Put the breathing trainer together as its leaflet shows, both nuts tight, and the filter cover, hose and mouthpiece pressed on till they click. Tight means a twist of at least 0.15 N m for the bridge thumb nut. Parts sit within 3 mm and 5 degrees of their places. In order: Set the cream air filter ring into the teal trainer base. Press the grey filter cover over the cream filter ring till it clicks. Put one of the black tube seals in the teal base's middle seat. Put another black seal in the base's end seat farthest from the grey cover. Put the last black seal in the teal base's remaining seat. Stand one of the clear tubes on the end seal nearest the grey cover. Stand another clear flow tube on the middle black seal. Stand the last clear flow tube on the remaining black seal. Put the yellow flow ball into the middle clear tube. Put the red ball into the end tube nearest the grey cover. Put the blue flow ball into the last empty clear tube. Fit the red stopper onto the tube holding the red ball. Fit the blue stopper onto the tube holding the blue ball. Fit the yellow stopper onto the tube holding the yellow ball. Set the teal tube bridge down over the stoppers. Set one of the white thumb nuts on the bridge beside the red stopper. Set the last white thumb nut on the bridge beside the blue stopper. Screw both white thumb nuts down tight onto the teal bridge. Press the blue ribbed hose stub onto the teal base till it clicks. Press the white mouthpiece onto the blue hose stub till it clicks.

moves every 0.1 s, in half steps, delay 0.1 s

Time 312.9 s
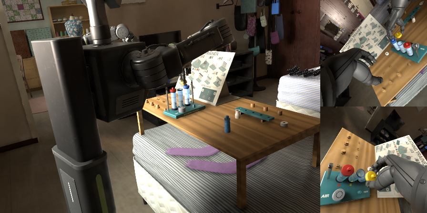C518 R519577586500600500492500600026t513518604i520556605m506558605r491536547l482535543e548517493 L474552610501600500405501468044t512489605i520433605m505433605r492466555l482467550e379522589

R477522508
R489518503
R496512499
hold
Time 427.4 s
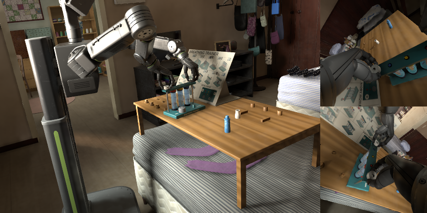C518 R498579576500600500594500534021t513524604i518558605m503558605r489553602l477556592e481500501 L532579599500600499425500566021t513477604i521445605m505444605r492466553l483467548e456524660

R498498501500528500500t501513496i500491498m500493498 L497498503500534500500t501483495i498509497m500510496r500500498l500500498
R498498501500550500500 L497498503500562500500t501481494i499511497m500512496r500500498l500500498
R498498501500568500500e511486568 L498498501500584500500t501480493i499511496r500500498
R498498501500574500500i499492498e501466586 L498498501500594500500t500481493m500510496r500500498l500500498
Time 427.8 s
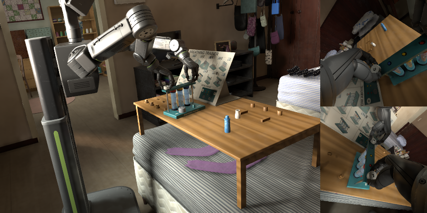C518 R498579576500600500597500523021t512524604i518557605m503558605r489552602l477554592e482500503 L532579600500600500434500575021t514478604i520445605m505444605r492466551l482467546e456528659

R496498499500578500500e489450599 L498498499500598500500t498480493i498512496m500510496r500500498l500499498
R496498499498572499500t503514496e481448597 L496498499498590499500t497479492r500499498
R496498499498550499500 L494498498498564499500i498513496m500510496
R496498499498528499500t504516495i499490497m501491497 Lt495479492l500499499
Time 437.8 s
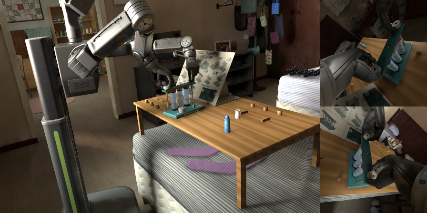C518 R497579576499600500600501497021t511525604i519557605m504559606r490552603l477553592e480493512 L532579600499600500494500600020t513477604i520445605m504444605r492466550l482467546e462536644

R496498499499546498500t505516495
R496498499t507519494i498489497m500491497
R497498497500510500500t508521493i498488497m500490497 Lr499499499l500499499
Rt508522492i498487496
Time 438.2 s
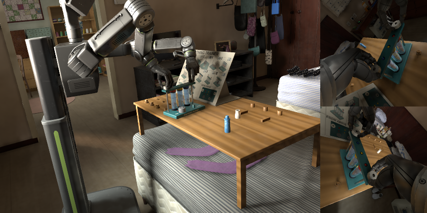C518 R498579576500600500596500474020t509525604i519557606m504560606r490551603l477553592e479490522 L532579600499600500494500600020t513477604i520445605m504444605r492466549l482466544e462536644

Rt508522492
Rt508521492
Lr500499499l500500499
R496498499
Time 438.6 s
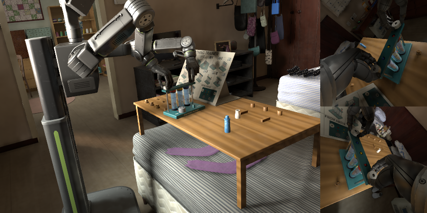C518 R498579576500600500596500472020t510526604i518557606m504559606r490551603l477553592e479490522 L532579600499600500494500600020t513477604i520445605m504444605r491466548l482465544e462536644

R498498499t509522492
hold
hold
hold
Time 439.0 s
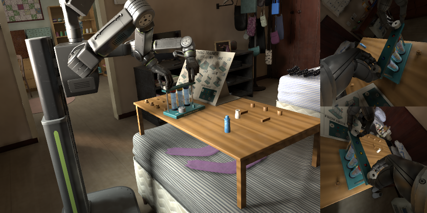C518 R498579576500600500596500472020t511526604i518557606m504559606r490551603l477553592e479490522 L532579600499600500494500600020t513477604i520445605m504444605r491465547l482465543e462536644

hold
hold
hold
hold
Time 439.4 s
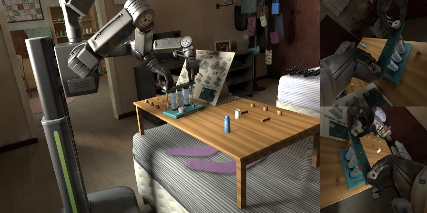C518 R498579576500600500596500472020t511525604i518557606m503559606r490551603l477553592e479490522 L532579600499600500494500600020t513477604i520445605m504444605r491465547l482465543e462536644

R498498499500498500500t509521492 L496498501501498498500t503478492m500512495r500499500
R496498499500490500500t505510497i499494498m500495498 L496498501501488498500t501489497i499505499m500506498
R496498499500480500500t499500500i500501500m500501500 L496498501500478500500t500501500i500499500m500500501r500501500
R496498499500480500500t500499500r500501500l500501500 L496498501500480500500m500499500r500501500
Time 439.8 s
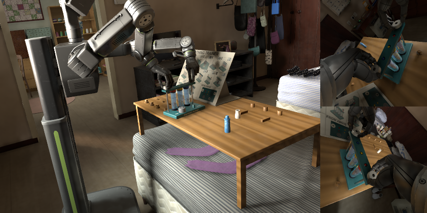C518 R498579576500600500597500474020t512525604i518557606m503559606r490551603l477553592e479490521 L532579600500600500492500600020t513477604i520445605m504444605r492464547l482465543e462535645

Rt500499500i500501500m500502500r500502500l500502500 Lt500501500i500499500m500499500
Rt500498500i500502500m500502500r500503500l500503500 Lt501502500i500498500m500499499
Rt500497500i500503500m500503500r500504500l500504500 Lt501503500i500497500m500497499
Rt501491500i499508500m500506500r500509500l500511500 Lt500507500i499492500m500492499r500501502l500501503
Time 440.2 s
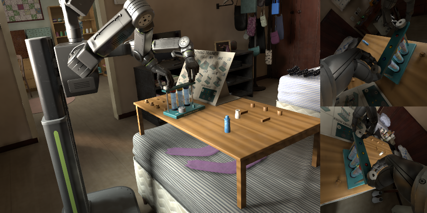C518 R497579576500600500598500482025t511523604i518560606m503562606r490553603l477555592e479490519 L532579600500600500484500599025t512480604i521443605m504441606r492465547l482465543e461535648

Ri499505499m500504499r500509500l500510500 Lm501494500r500501505
Rm500500499r500508500l500507500 Ll501501505
Ri500499500l500503500 Li500499500
Rm500499500 Lr500500502l500500502
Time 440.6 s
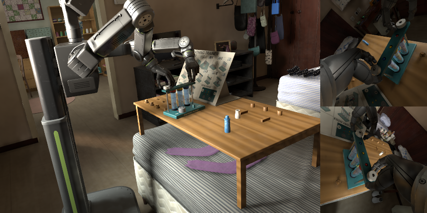C518 R497579576499600500598501482038t512515604i518566605m503566605r490563603l477566592e479490519 L532579600500600500484500599038t512486604i520435605m505435605r492466551l482467546e461535649

Lr500500502l500500501
Ll500500501
Lr500500502l500500501
L498496499l500500501
R498488499 L498488499
R499478498t501500500 L497476503
R505466489500498500500 L489464515
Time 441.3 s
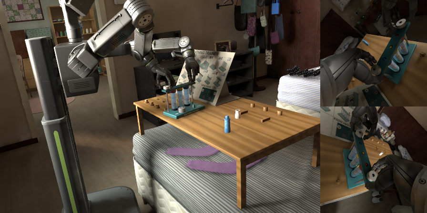C518 R497579576499600500598501482038t512514604i518565605m503565605r490565603l477567592e479490519 L532579600500600500484500599039t512486604i520435605m505435605r492466555l482467549e461535648

R518460476500494500500t500497500i500503500m500502500r500503500l500503500 L480458532500498500500t500502500i500498500m500498500
R542470452500488500500t500491500i500508500m500508500r500509500l500508500e482494428 L467466559500492500500
R561484429500482500500t500486500i500513500m500513500r500513500l501510499e487514400 L457478581500484500500
R579500411500478500500t500483500i500516500m500516500r500516499l501511497e493550370 L451492592500472500500
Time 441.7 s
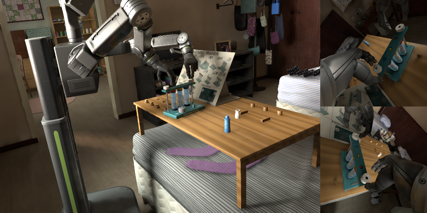C518 R500574573499600500599501485045t512511604i518568606m503568605r490569603l476571592e477488513 L530574604500600500483500598042t512488604i520434605m505433605r492466555l482467550e459533653

R588510401501474498500t500484499i500515499m500517500r500516499l501510496e498588349 L451500592500460500500e433492611
R593518394501470498500l500507497e491614343 L454504584498452501500e429490602
R594520389499468498500t500495499i500505499l499507497e479626349 L455504578498448501500
R595522387499466498500r500502500e467628367 L457504573498448501500
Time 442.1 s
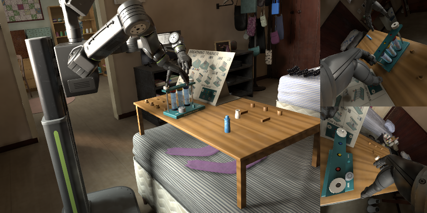C518 R513574559499600500600501498081t512491604i518587605m503588605r489588602l477584588e475498491 L523573618500600501465500594043t512488604i520433605m505433605r492466555l482467550e450532671

R595522387499466498500e460618390 L460504571499448502500
R597522387501466498500e458600412 L462506570500448500500
R598520385501466498500e464576439 L463504568500448500500
R598520385501466498500 L463504568500448500500
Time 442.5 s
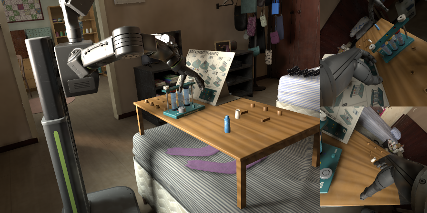C518 R526577544499600500599501514081t512490603i518588605m503590605r489590602l477586587e470516472 L518574628500600500443500582043t512488604i520433605m505433605r492466555l482467550e439529683

R597518387501466498500 L463504566500448500500
R596522391501468496500 L463504566499448502500
R594526397501470496500 L465504569500448500500
R585538407499474496500 L465504569500448500500
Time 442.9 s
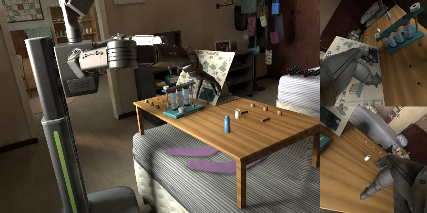C518 R543581524498600500594502535081t512490603i518588605m503590605r489590602l477586587e466523467 L512575639500600500420500561043t512488604i520433605m505433605r492466555l482467550e429527690

R572548422499478496500 L462504570500448500500
R550554444499484498500 L461504572500448500500
R531556466501488498500 L458504577500448500500e442496524
R517546486 L456508583500450500500e439496523
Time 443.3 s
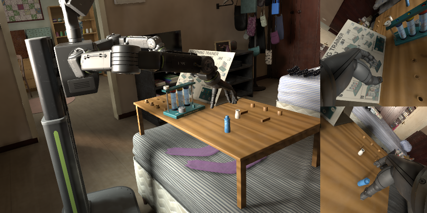C518 R554589511499600500589501546081t512490603i518588605m503590605r489590602l477586587e469528468 L507575650500600500407500536043t512488604i520433605m505433605r492466555l482467550e420526695

R506534494 L452510588500454500500
L452518590500466500500
R499508502 L452526588
L461534572
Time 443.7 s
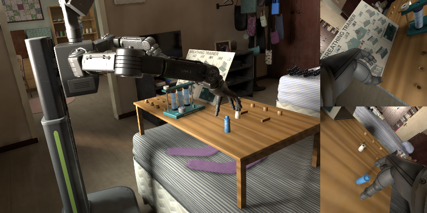C518 R557595509499600500587500549081t512490603i518588605m503590605r489590602l477586587e470530470 L500577663500600500401500512043t512488604i520433605m505433605r492466555l482467550e409527699

L472540552
L482536530
R498498499 L492526514
L496514505
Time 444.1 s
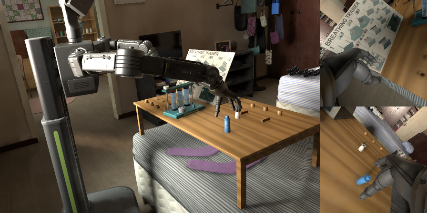C518 R557595509500600500587500549081t512490603i518588605m503590605r489590602l477586587e471531470 L496583673500600500400500508043t512488604i520433605m505433605r492466555l482467550e402530701

hold
hold
hold
hold
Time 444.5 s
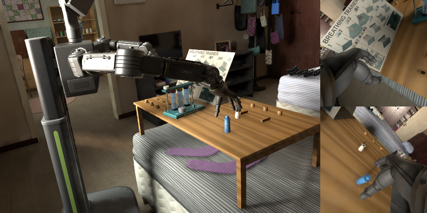C518 R557595509500600500587500549081t512490603i518588605m503590605r489590602l477586587e471531470 L495585674500600500400500508043t512488604i520433605m505433605r492466555l482467550e402530701

hold
hold
L499500498
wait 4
Rr500498500
Ri501501500m501500500r500481501l500495502
Ri502501500r501455488l502473504
Rm502500500r502450467l505451487
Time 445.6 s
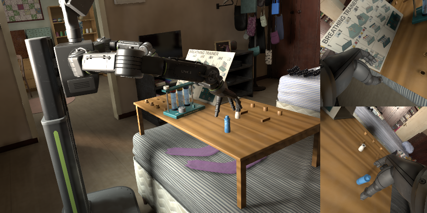C518 R557595509500600500587500549081t512490603i518588605m504590605r489584603l477584588e471531470 L496585673500600500400500508043t512488604i520433605m505433605r492466555l482467550e402530701

Rr502468456l505456466
Rr501489471l501478461
Rl501497479
Rr500500495l501500493
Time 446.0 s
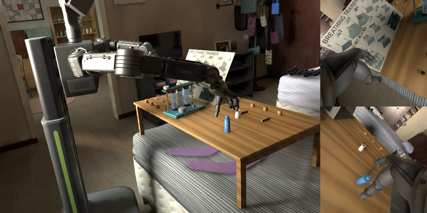C518 R557595509500600500587500549081t512490603i520589604m505590605r491534561l481532559e471531470 L496585673500600500400500508043t512488604i520433605m505433605r492466555l482467550e402530701

Rt500502501i500497501m500497500r500500496l501500497
Rt500508501i500492501m500492500
R498500499t500511501i500488500m500488500
Rt500512500m500488500
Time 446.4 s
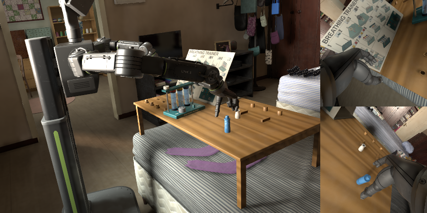C518 R557595509500600500587500549081t512491604i520586605m505588605r491534556l482532551e471531470 L496585673500600500400500508043t512488604i520433605m505433605r492466555l482467550e402530701

Rt500512500i500495498m500488500
Rt500511500i500493499m500489500
Ri500494500m500495500
Ri500494500m500496500
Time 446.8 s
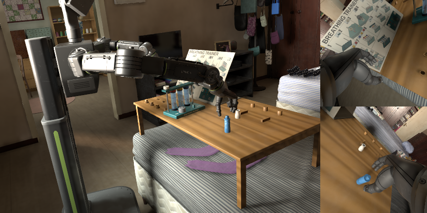C518 R557595509500600500587500549051t512508604i519573605m505570605r491533556l482532550e471531470 L496585673500600500400500508043t512488604i520433605m505433605r492466555l482467550e402530701

Rt500503500i500499500
Rt501510499i500496500m500495499r500501498l500501498
Rt500502500i500498500m500498500r500500499l500500499
Rt500498500m500501500
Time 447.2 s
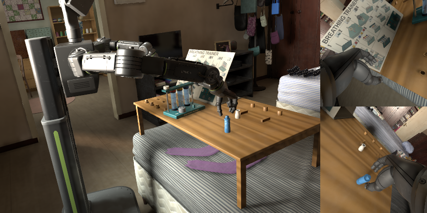C518 R557595509500600500587500549040t513514604i519568605m505566605r491534555l482533550e471531470 L496585673500600500400500508043t512488604i520433605m505433605r492466555l482467550e402530701

R500500500r500500501l500500501
hold
R500502500
R500502500
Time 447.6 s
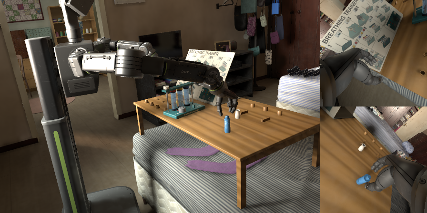C518 R557596509500600500587500549041t513513604i519566605m505567605r492534555l482533550e471531470 L496585673500600500400500508043t512488604i520433605m505433605r492466555l482467550e402530701

hold
R500500500
hold
R498500499
R498502499
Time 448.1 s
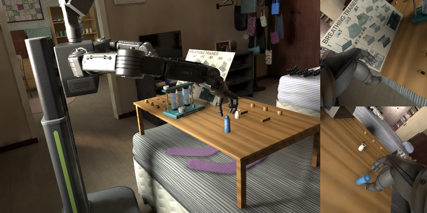C518 R557596509500600500587500549041t513513604i519566605m505567605r492534555l482533550e471531471 L496585673500600500400500508043t512488604i520433605m505433605r492466555l482467550e402530701

R498512499
R498522499e508504509
R498532499e509504511
R498538499
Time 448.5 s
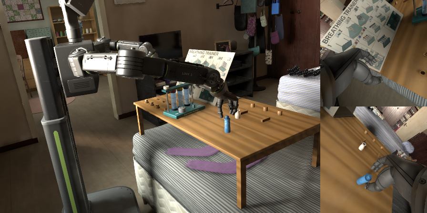C518 R558598509500600500587500549041t513513604i519566605m505567605r492534555l482533550e471532471 L496585673500600500400500508043t512488604i520433605m505433605r492466555l482467550e402530701

R498534499
R498526499
hold
hold
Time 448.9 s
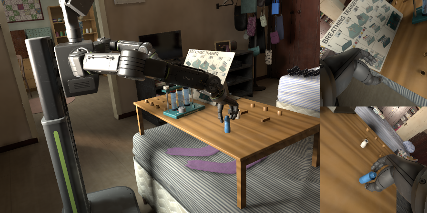C518 R558604509500600500587500549041t513513604i519566605m505567605r492534555l482533550e473533472 L496585673500600500400500508043t512488604i520433605m505433605r492466555l482467550e402530701

hold
R498500501t500503500i500498500m500497500
Rt500505500i500495500m500495500
Rt500505500m500495500
Rt500504500i500496500m500495500
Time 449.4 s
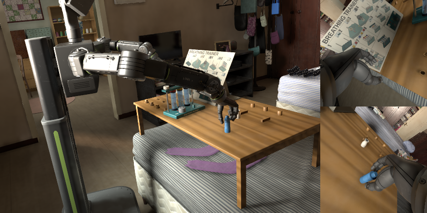C518 R558604509500600500587500549037t513515604i519564605m505564605r492534555l482533550e473533473 L496585673500600500400500508043t512488604i520433605m505433605r492466555l482467550e402530701

Rt500504500i500496500m500495500
Rt500504500i500496500m500495500
Rt500504500i500496500m500495500
Rt500504500i500496500m500495500
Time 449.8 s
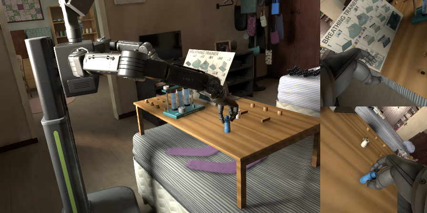C518 R558604509500600500587500549026t513520604i519559605m505558605r492534555l482533550e473533473 L496585673500600500400500508043t512488604i520433605m505433605r492466555l482467550e402530701

Rt500504500i500496500m500495500
Rt500504500i500496500m500495500
R498496499t500499500i500496500m500500499
R498490499i500495500m500501499
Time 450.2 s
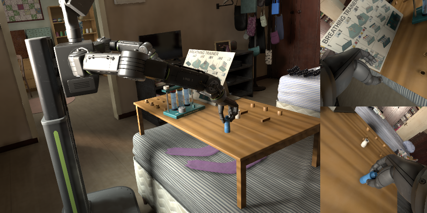C518 R558604509500600500587500549018t513523605i519554605m505553606r492534555l482533550e473533473 L496585673500600500400500508043t512488604i520433605m505433605r492466555l482467550e402530701

R496478499t500507499i500499500m500496499
R495458503t501516496i500497498m500492498r500500498l500500498
R492440512l501500498 L498498499
R483436541t501515496i499494498m499492497r500500497
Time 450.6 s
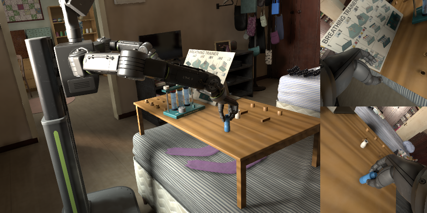C518 R558603509500600500587500549017t513523605i520553606m505553605r492534555l482533550e472532472 L496585673500600500400500508043t512488604i520433605m505433605r492466555l482467550e402530701

R472442573t501515495m499491496l501500498
R460458605500502500500t501516495i499493498m499490496r500500498
R451470627500504500500t501517494i499492497m500489495r500500498l500500498e516462524
R445478638t501519493i498491497m500488495r500500498l500500498
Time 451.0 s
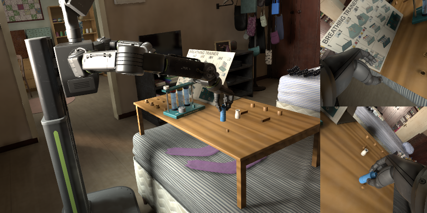C518 R554593517500600500587500549015t513525604i520553605m505553606r492534552l483533547e472528471 L496585673500600500400500508043t512488604i520433605m505433605r492466555l482467550e402530701

R444482644500504500500t501520493r500500498
R441484645500504500500r500500498l500501498
R441486645r500501498e542476563
R443486646502504499500e543476572
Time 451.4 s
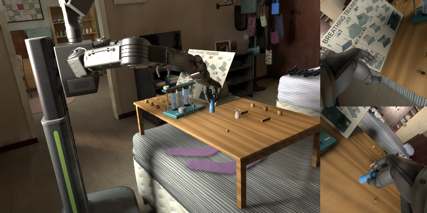C518 R547590539500600499588500547015t513525604i519552605m506553605r492534550l482533545e476523477 L496585673500600500400500508043t512488604i520433605m505433605r492466555l482467550e402530701

R444488644502504501500
R445488640502504501500r500501499l500501499
R447492632500504500500
R451498619
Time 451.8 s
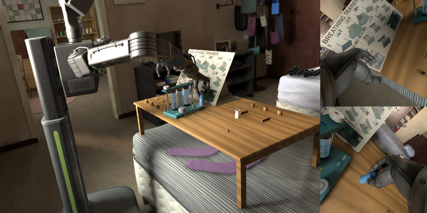C518 R539588562500600500589500545015t513525604i519552605m506553605r492535548l482534544e482520488 L496585674500600500400500508043t512488604i520433605m505433605r492466555l482467550e402530701

R459506600e530498580
R467516574m499488494r499501499
R479524550
R486526527
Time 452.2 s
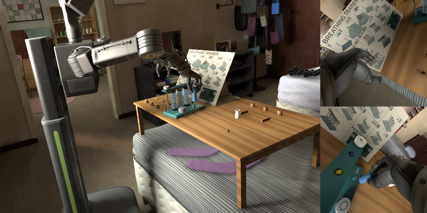C518 R532589579500600499590500544015t513525604i519552605m506553605r492535547l482535543e488519501 L496585674500600500400500508043t512488604i520433605m505433605r492466555l482467550e402530701

R495520511t500514496i500495499m499491496
R497514503
hold
hold
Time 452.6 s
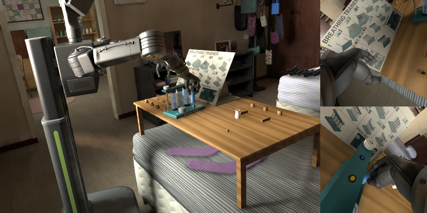C518 R531593582500600499590500544015t513525604i520552605m505552605r491536547l482535543e489521504 L496585674500600500400500508043t512488604i520433605m505433605r492466555l482467550e402530701

hold
R499498498
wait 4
R499498496
hold
hold
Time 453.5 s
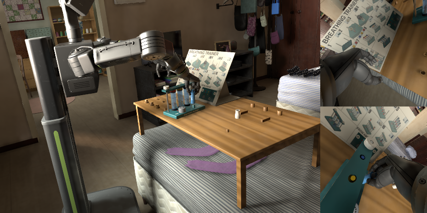C518 R531593582500600500590500544015t513524605i520552605m505552605r491536547l482535543e489521504 L496585674500600500400500508043t512488604i520433605m505433605r492466555l482467550e402530701

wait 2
R499502498501502498500
R496504499499502498500
R496508499
R496512499499500498500
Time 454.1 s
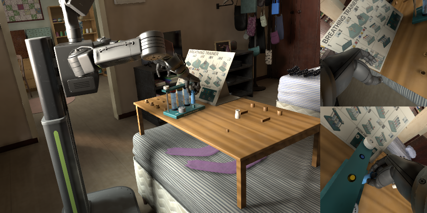C518 R531593582501600500590500544015t513524605i520552605m505552605r491536547l482535543e489522504 L496585674500600500400500508043t512488604i520433605m505433605r492466555l482467550e402530701

R499514498
R499514498
R499514498
R498514499
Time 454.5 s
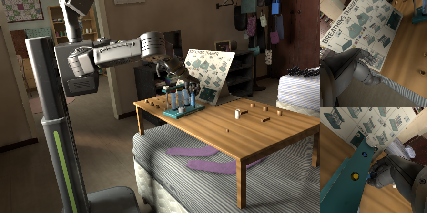C518 R531595582502600499590499543015t513524605i520552605m505552605r491536547l482535543e489523504 L496585674500600500400500508043t512488604i520433605m505433605r492466555l482467550e402530701

R498514499
R499514498
R499516498
R497516497
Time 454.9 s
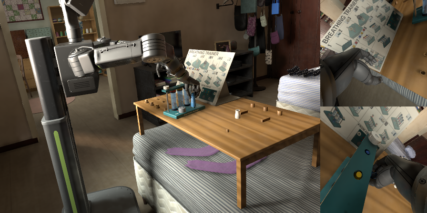C518 R531597582502600499590499543015t513524605i520552605m505552605r491536547l482535543e490524505 L496585674500600500400500508043t512488604i520433605m505433605r492466555l482467550e402530701

R497514497
R499514498
R499514498t500516495i498494498m500489495
Rt500518494i498493497m500488494
